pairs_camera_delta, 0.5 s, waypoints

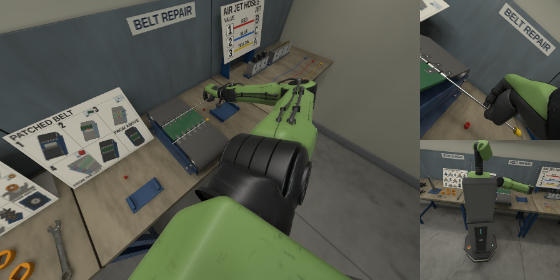R -18 -244 832, -25 22 94, -64 -77 1, 0, tips 14 37 123, 24 52 126, 6 51 125, -10 43 56. Base. Head -56 56. Camera 668, 0 -56 -83

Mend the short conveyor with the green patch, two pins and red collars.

position x=-5 y=+3 z=-2 rotation rx=-0.1 ry=+0.0 rz=-0.1 thumb thumb_x=+1 thumb_y=+13 thumb_z=-5 index index_x=-2 index_y=-6 index_z=-2 middle middle_x=-1 middle_y=-7 middle_z=-4 ring ring_x=+0 ring_y=+0 ring_z=+0 | base forward=+0 left=+0 turn_left=+0.0
